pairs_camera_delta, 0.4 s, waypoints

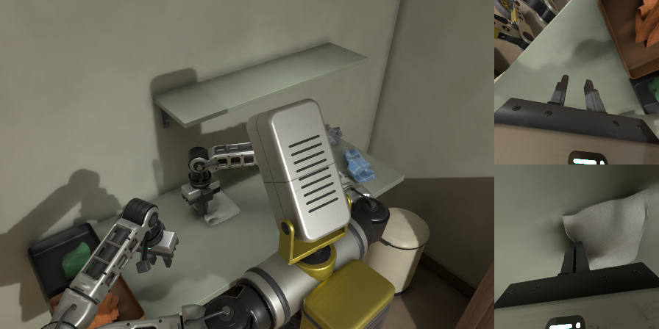R -143 153 1297, -1 80 60, 80 -36 49, 2. L -221 246 1027, 4 66 75, -98 -13 17, 31. Base. Camera 917, 0 -80 -60

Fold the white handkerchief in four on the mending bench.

R: position x=+2 y=-2 z=-1 rotation rx=+0.5 ry=-0.6 rz=-1.7 grip=-2 | L: position x=+0 y=+0 z=+0 rotation rx=-0.2 ry=-0.3 rz=-0.2
